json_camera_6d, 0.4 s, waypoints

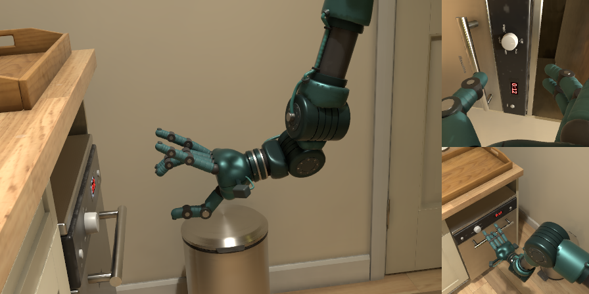R -88 80 1031, -96 29 -3, -26 -90 -35, 75, tips 0 -47 144, 35 100 132, 12 46 147, -12 46 147, -35 102 129. Camera 1113, -6 -94 -34
{"arm": {"position": [-0.088, 0.080, 1.031], "rotation": [0.127, 0.325, -0.937, -0.263, -0.900, -0.347], "gripper": 0.075, "thumb": [0.000, -0.047, 0.144], "index": [0.035, 0.100, 0.132], "middle": [0.012, 0.046, 0.147], "ring": [-0.012, 0.046, 0.147], "little": [-0.035, 0.102, 0.129]}}

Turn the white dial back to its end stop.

{"arm": {"position": [-0.084, 0.077, 1.030], "rotation": [0.127, 0.327, -0.937, -0.270, -0.897, -0.350], "gripper": 0.100, "thumb": [0.000, -0.061, 0.144], "index": [0.035, 0.103, 0.128], "middle": [0.012, 0.059, 0.147], "ring": [-0.012, 0.059, 0.147], "little": [-0.035, 0.102, 0.130]}}
